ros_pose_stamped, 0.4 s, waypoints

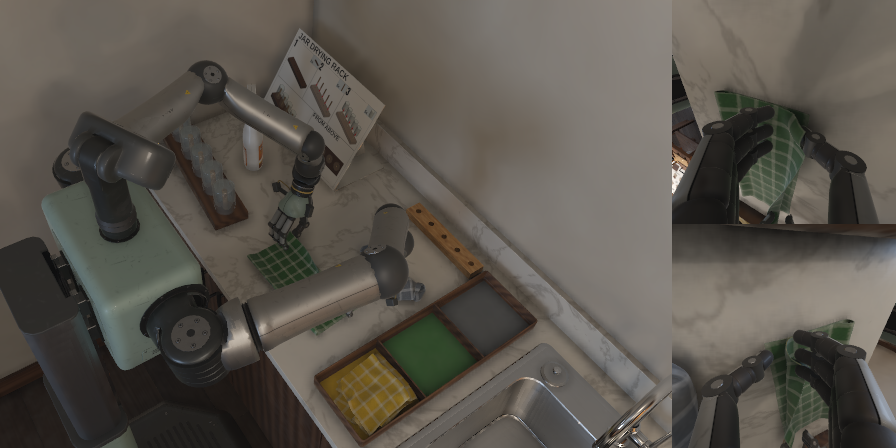R 529 -122 934, -38 12 -92, -93 -4 37, 24, tips 0 -22 145, 23 19 146, 0 20 146, -23 20 147. L 506 139 934, -37 -15 -92, 92 4 -38, 24, tips 0 22 145, 23 -20 147, 0 -20 147, -23 -20 147. Base. Camera -118 -777 2320, 42 49 -76, 81 -58 8
right_pose: {position: {x: 0.5291, y: -0.1218, z: 0.9339}, orientation: {x: 0.699, y: -0.687, z: -0.178, w: 0.092}}
right_gripper: {position: 0.0241}
right_thumb: {thumb_x: 0.0000, thumb_y: -0.0218, thumb_z: 0.1448}
right_index: {index_x: 0.0230, index_y: 0.0193, index_z: 0.1464}
right_middle: {middle_x: 0.0000, middle_y: 0.0199, middle_z: 0.1464}
right_ring: {ring_x: -0.0230, ring_y: 0.0197, ring_z: 0.1467}
left_pose: {position: {x: 0.5056, y: 0.1394, z: 0.9339}, orientation: {x: -0.667, y: -0.717, z: 0.183, w: 0.087}}
left_gripper: {position: 0.0240}
left_thumb: {thumb_x: 0.0000, thumb_y: 0.0216, thumb_z: 0.1448}
left_index: {index_x: 0.0230, index_y: -0.0196, index_z: 0.1469}
left_middle: {middle_x: 0.0000, middle_y: -0.0201, middle_z: 0.1467}
left_ring: {ring_x: -0.0230, ring_y: -0.0199, ring_z: 0.1466}
base: {forward: 0.0000, left: 0.0000, turn_left: 0.000}

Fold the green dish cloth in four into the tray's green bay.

right_pose: {position: {x: 0.5290, y: -0.1220, z: 0.9363}, orientation: {x: 0.699, y: -0.687, z: -0.178, w: 0.092}}
right_thumb: {thumb_x: 0.0000, thumb_y: -0.0225, thumb_z: 0.1449}
right_index: {index_x: 0.0230, index_y: 0.0194, index_z: 0.1464}
right_middle: {middle_x: 0.0000, middle_y: 0.0205, middle_z: 0.1464}
right_ring: {ring_x: -0.0230, ring_y: 0.0195, ring_z: 0.1465}
left_pose: {position: {x: 0.5053, y: 0.1389, z: 0.9356}, orientation: {x: -0.667, y: -0.717, z: 0.183, w: 0.087}}
left_gripper: {position: 0.0243}
left_thumb: {thumb_x: 0.0000, thumb_y: 0.0217, thumb_z: 0.1447}
left_index: {index_x: 0.0230, index_y: -0.0195, index_z: 0.1470}
left_middle: {middle_x: 0.0000, middle_y: -0.0205, middle_z: 0.1465}
left_ring: {ring_x: -0.0230, ring_y: -0.0195, ring_z: 0.1461}
base: {forward: 0.0000, left: 0.0001, turn_left: 0.000}
